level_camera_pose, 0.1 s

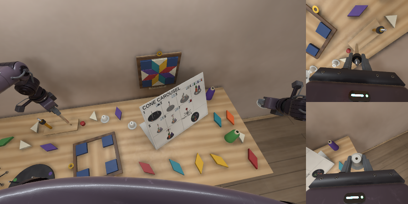R 548 570 395, 14 74 66, 98 0 -21, 32. L -516 651 388, 0 100 0, -81 0 58, 25. Base. Camera 830, 0 82 57, 100 0 0
R637642349514574566598500479032 L371663347500600500419500558025 B500500500

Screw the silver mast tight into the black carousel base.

R637643349514574566598500479000 L370662343501600500414500550000
